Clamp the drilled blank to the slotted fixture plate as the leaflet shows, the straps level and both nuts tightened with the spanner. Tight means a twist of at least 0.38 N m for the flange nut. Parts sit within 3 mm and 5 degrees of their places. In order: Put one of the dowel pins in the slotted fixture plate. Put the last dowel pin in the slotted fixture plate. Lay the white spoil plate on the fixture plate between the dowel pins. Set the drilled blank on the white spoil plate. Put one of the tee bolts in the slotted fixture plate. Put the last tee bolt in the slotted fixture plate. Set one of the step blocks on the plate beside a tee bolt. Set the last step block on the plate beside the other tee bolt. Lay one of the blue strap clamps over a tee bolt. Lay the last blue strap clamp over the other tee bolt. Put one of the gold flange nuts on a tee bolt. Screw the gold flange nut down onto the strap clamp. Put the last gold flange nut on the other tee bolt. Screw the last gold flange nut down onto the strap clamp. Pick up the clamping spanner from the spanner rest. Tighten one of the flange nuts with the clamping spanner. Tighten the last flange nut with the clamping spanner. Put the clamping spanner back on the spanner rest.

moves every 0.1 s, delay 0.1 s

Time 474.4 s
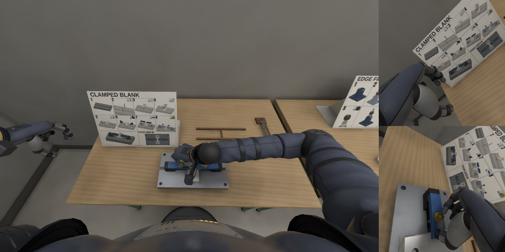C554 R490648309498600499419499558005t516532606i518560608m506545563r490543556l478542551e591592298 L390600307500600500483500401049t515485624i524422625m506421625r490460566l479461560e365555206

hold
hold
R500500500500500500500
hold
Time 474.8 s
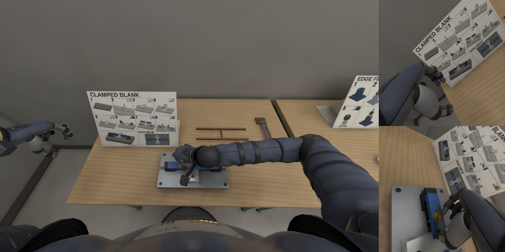C554 R490648309497600499422499563005t516532606i518560608m506545563r490543556l478542551e591593298 L390600307500600500483500401049t515485624i524422625m506421625r490460566l479461560e365555206

hold
R499500499
R500500500
hold
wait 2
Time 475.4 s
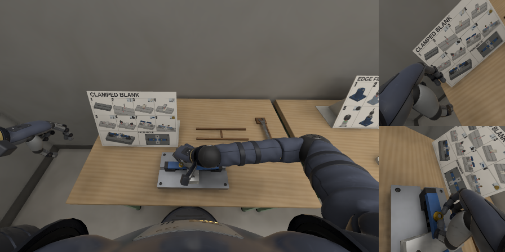C554 R490648309497600499422499563005t518532607i518559608m506545563r490543556l478542551e591592298 L390600307500600500483500401049t515485624i524422625m506421625r490460566l479461560e365555206

Rt500504498
Rt500502499i501497499
Rt500499500i500501500
Rt500498500i500502500
Rt500497500i499503500
Rt500495500i499504500
Rt499492500i499509500m500499503r500498502l500499502
Ri499509500m500499507r500499504l500499503
Ri499506499m500498507r500498507l501498506
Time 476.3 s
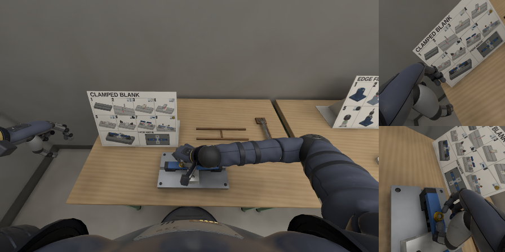C554 R490648309497600499422499563013t517526607i517565608m506545563r490543556l478542551e591592298 L390600307500600500483500401049t515485624i524422625m506421625r490460566l479461560e365555206

Rt500499500m500500506l501499503
Rm500500505r500500504
R499494499r500500502l500500502
R498485498r500500502l500500503
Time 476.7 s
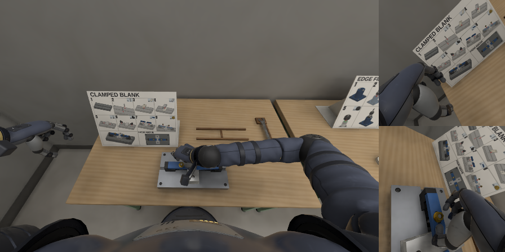C554 R490648309498600499422499563019t517522607i517571607m506543573r490541563l479540556e591592298 L390600307500600500483500401049t515485624i524422625m506421625r490460566l479461560e365555206

R498480498r500500502
R499481499r500500502
R500487500r500499501l500500501
Rr500499501
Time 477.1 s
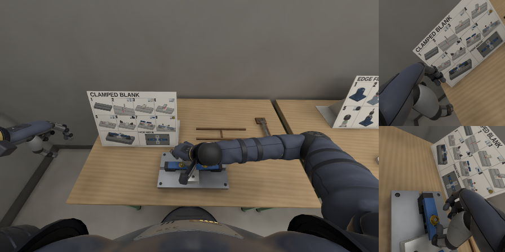C554 R489640308497600499422499563019t517522607i517571607m506543574r490541565l478540558e591590300 L390600307500600500483500401049t515485624i524422625m506421625r490460566l479461560e365555206

R500499500
Rl501499501
hold
Rt500500502i500502503m500500502
Rt501494509i500509512m499501514
Rt501482516i502522517m499512534
